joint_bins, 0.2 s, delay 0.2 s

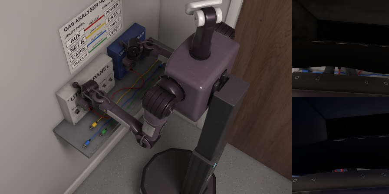R joints 9 1 -10 92 -26 -89 35, 516 -131 107, 21 0 -98, 1 -100 0, 21. L joints 4 0 0 97 -11 -88 11, 511 214 106, 22 0 -98, 1 -100 0, 21. Torso joints 909. Base. Camera -293 791 1531, 35 -47 -81, -79 -61 1

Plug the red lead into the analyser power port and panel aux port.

129 128 128 127 128 128 128 0 128 127 129 128 128 129 128 0 128 128 128 128
